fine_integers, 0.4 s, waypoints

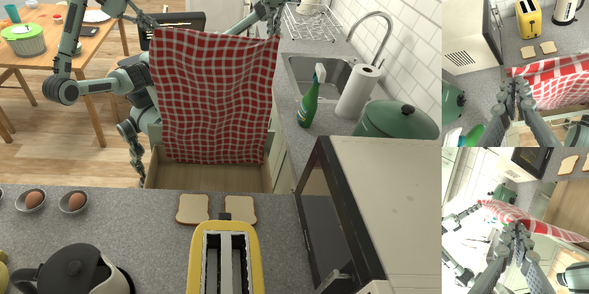R 292 -216 1327, 78 45 -43, -23 -43 -87, 2. L 559 66 1325, 54 -54 -65, -71 -70 -1, 2. Camera 1059 -709 1686, -47 53 -70, 70 71 6
29170,-21639,132708,-19531,8078,-8114,245,55858,6601,132462,23929,-9992,11130,233

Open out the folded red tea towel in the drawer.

29143,-21652,132721,-19526,8081,-8125,484,55856,6622,132474,23931,-9995,11145,0
